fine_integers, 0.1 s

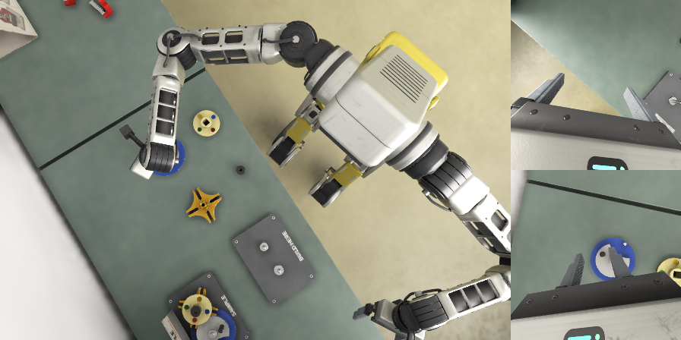R 494 -360 112, 15 -45 -88, -97 -26 -3, 46. L 392 405 123, 43 11 -90, 28 -96 1, 110. Base. Camera 416 -24 1115, -10 -8 -99, -69 72 1
49425,-36005,11222,22176,-17237,5897,4601,39217,40497,12313,-29778,-4304,-7000,11000,0,0,0

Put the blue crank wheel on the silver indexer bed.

48769,-36510,9607,21175,-17712,5705,4601,39091,40642,12395,-29599,-4425,-6937,11000,-4,3,0
